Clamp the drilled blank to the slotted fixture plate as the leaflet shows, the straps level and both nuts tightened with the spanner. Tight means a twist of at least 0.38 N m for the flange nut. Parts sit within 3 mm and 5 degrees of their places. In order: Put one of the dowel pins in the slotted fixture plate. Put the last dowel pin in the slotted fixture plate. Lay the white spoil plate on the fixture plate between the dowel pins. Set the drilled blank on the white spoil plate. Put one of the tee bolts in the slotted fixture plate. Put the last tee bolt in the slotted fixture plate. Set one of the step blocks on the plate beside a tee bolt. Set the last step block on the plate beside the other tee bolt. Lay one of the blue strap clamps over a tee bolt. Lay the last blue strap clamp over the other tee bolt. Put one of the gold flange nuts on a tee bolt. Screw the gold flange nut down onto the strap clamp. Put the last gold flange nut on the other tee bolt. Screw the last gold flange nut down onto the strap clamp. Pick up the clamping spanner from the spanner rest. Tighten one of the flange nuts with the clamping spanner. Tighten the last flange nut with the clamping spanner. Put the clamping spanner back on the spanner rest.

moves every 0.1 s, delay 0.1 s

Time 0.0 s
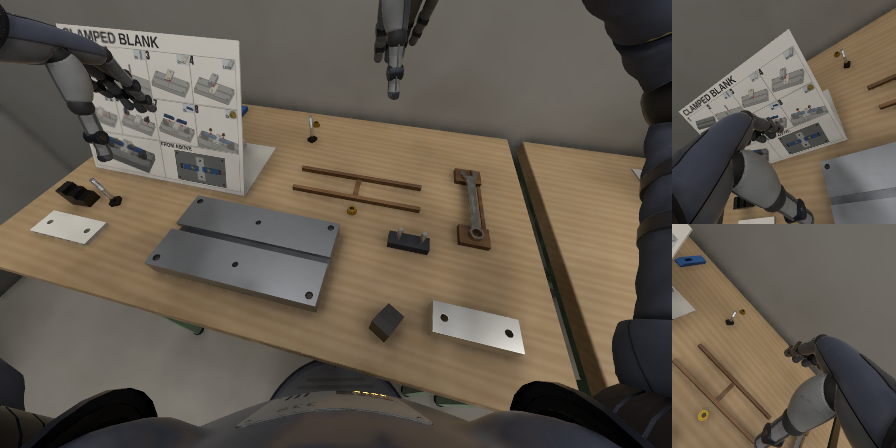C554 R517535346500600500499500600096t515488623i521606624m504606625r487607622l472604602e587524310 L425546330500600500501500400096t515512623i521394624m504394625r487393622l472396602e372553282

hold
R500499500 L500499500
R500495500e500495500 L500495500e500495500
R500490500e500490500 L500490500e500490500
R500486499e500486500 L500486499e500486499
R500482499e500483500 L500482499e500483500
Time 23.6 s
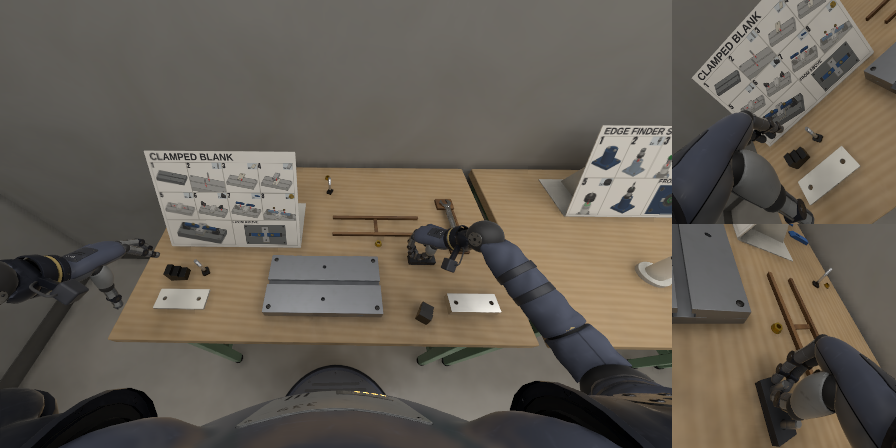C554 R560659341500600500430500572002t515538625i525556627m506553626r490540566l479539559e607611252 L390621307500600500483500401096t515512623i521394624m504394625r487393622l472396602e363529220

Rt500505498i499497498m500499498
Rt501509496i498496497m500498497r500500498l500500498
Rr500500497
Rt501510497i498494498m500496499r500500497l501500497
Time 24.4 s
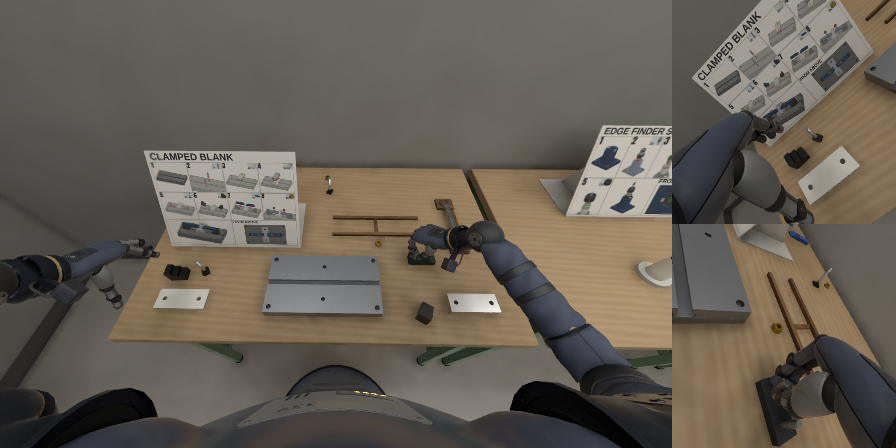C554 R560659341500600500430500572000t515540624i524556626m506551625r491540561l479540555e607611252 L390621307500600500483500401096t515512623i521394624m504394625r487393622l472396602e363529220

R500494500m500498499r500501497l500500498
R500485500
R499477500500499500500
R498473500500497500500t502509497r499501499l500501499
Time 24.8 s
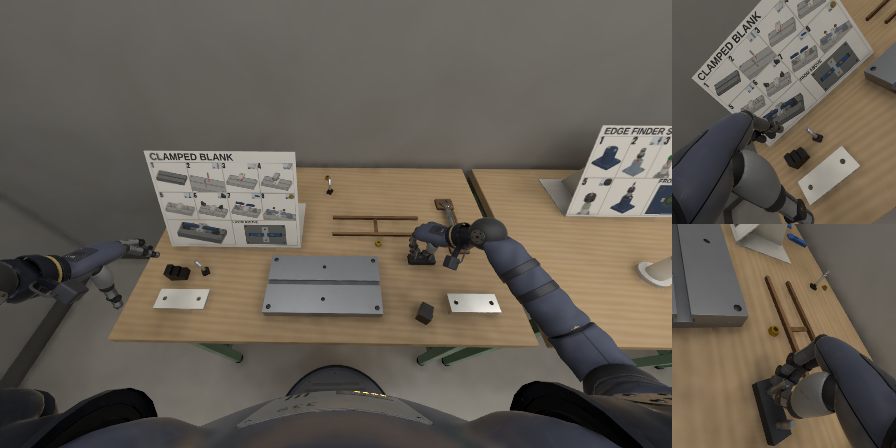C554 R560654341500600500430500571000t515540624i524556626m506551625r491540558l479540553e608610253 L390621307500600500483500401096t515512623i521394624m504394625r487393622l472396602e363529220

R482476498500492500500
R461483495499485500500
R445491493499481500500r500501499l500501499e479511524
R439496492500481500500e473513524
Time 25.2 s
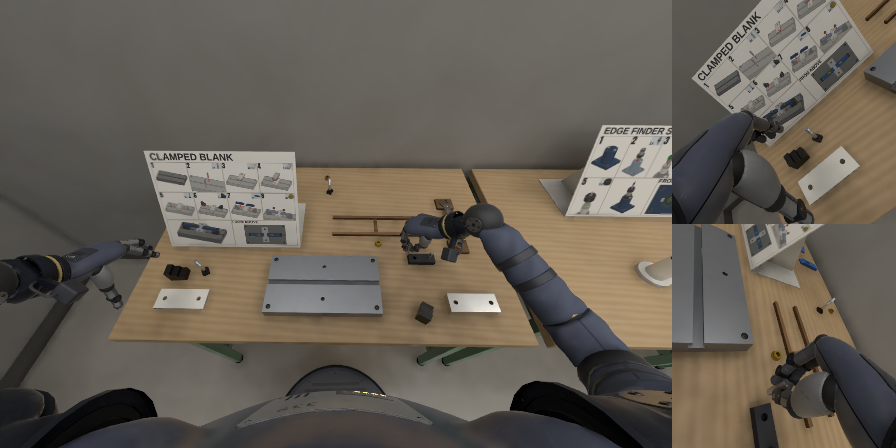C554 R545646340500600500418500557000t516543623i523553625m506550624r490541557l478541552e604610260 L389621307500600500483500401096t515512623i521394624m504394625r487393622l472396602e363529220

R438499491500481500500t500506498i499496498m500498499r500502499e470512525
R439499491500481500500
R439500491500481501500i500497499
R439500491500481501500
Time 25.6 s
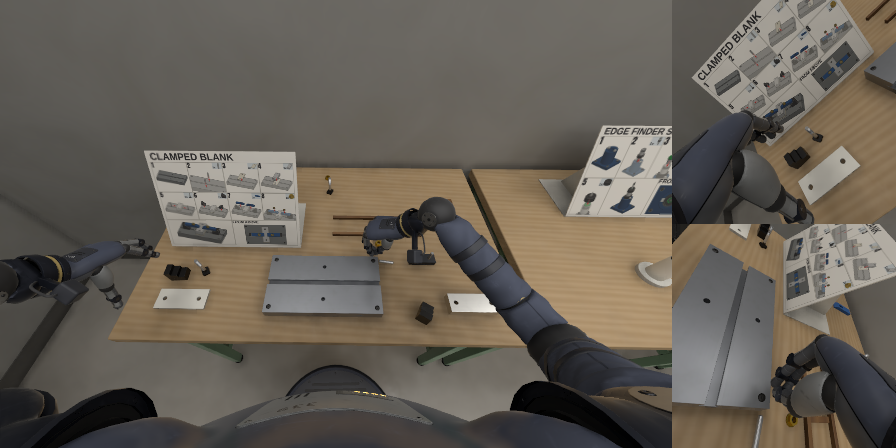C554 R519646336500600500405500531000t516543623i523552625m506550625r490543557l478542552e591615272 L390621307500600500483500401096t515512623i521394624m504394625r487393622l472396602e363529220

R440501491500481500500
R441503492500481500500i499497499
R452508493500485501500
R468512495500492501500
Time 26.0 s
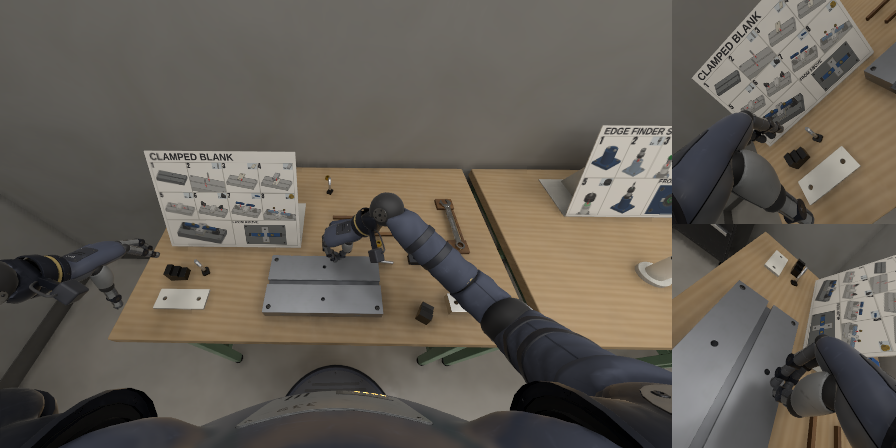C554 R497647333500600500400500507000t516543623i524552625m506550625r490543557l478542552e578616280 L390621307500600500483500401096t515512623i521394624m504394625r487393622l472396602e363529220

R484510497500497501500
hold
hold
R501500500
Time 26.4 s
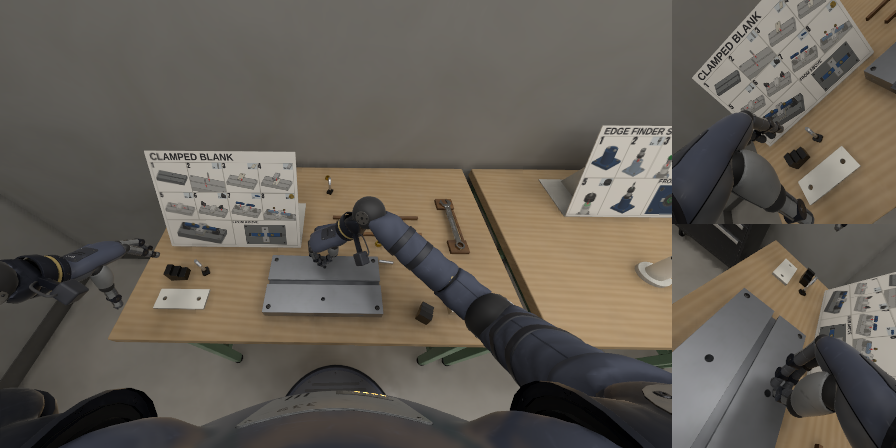C554 R490650332500600500400500502000t516543623i524552625m506550625r490543557l478542552e571617283 L390621307500600500483500401096t515512623i521394624m504394625r487393622l472396602e363529220

L500500500
Rt500502499i500502500m499497498
Rt499488503i501516503m499491489r500500501
Rt500473504i498534503m499487471r500499502l501499501
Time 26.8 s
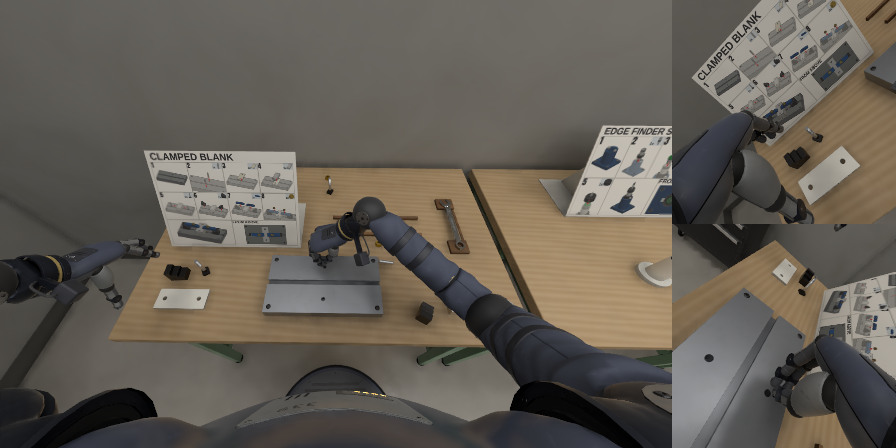C554 R490650332500600500400500502000t516541624i524556626m505548622r490543557l478542552e572617282 L390621307500600500483500401096t515512623i521394624m504394625r487393622l472396602e363529220

Rt498456502i495542501m501493458r500498506l500499501
R500500500t500461498i492536496m501503463r500499504l500499504
Rt500470496i494522495m500506479r500497504l500499504
Rt501484496i496510496r500498504l500499503
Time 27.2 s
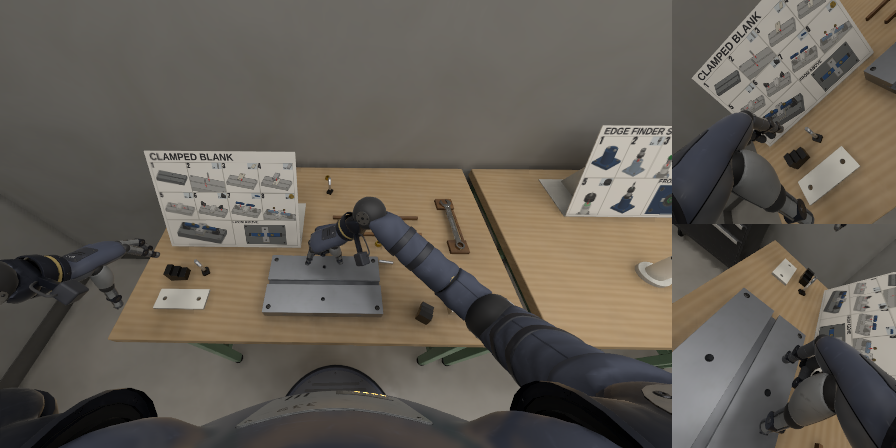C554 R490650332499600500400499502055t515500626i518597627m506542578r490541561l478540554e572617282 L390621307500600500483500401096t515512623i521394624m504394625r487393622l472396602e363529220

Rl501498503
Rt500497499r500500502l501499503
R503498500500502500500t500509501i499495500r500501502l501500503
R514491503498508500500t500515501i500489500r500501501
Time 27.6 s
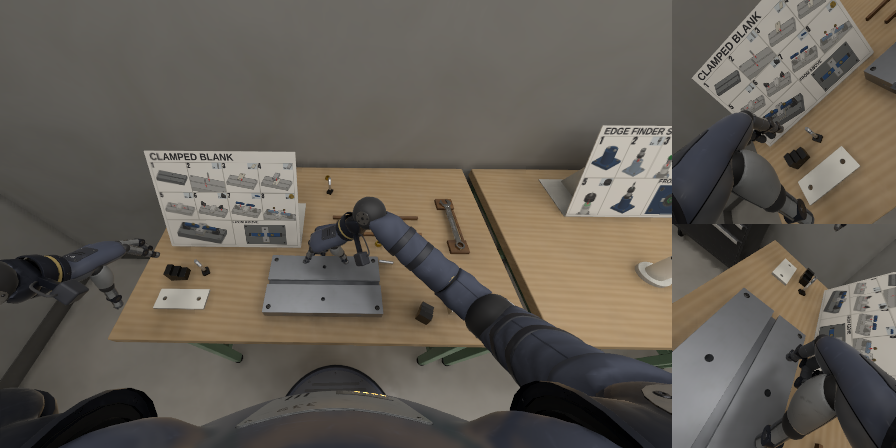C554 R490650332499600500400499502069t515488623i516601625m506543575r490539565l479539558e572617282 L390621307500600500483500401096t515512623i521394624m504394625r487393622l472396602e363529220

R525486505496516500500t500516498i500491500
R528489506496523501500t500513492
R527495505495527502500t500513483i499493488e515508478
R528499505494529502500t500510485i500490484
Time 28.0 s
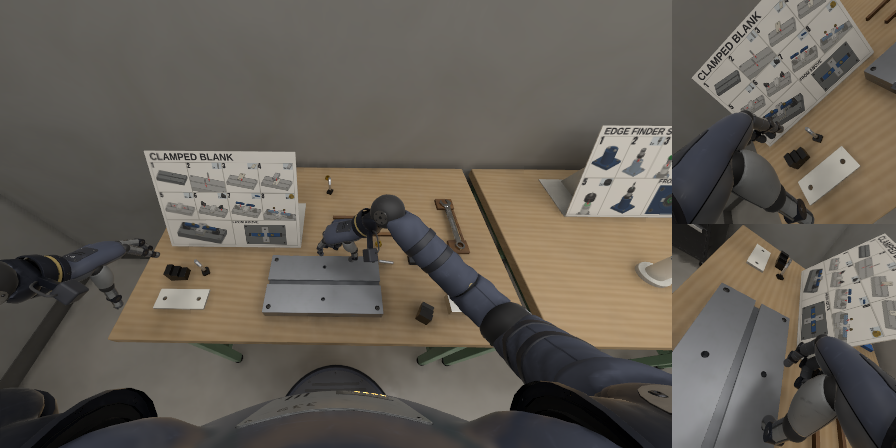C554 R501646334497600494406499534040t516510617i515588624m506543575r490540566l479539559e579618276 L390621307500600500483500401096t515512623i521394624m504394625r487393622l472396602e363529220

R529500505494529502500t501511490i501489484
R530501505495529503500t501511496i502490491
R531501505496529503500t501511499i501489497
R531500505496528504500t500503499i501491499
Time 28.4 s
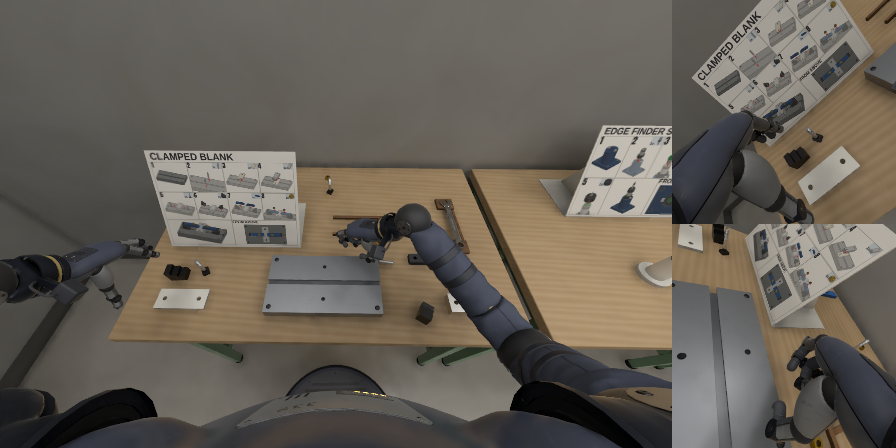C554 R514646336488599489429499571019t517524606i517573608m506543575r490540566l479539559e585621265 L390621307500600500483500401096t515512623i521394624m504394625r487393622l472396602e363529220

R531501505496528504500t500504500
R530505505496529504500t500499500i500499499
R530510505497529505500t500501499i501494498m500500498r500500499l500500499e496508470
R534520505498528505500t500499500i500497500m500501500r500501500l500500501
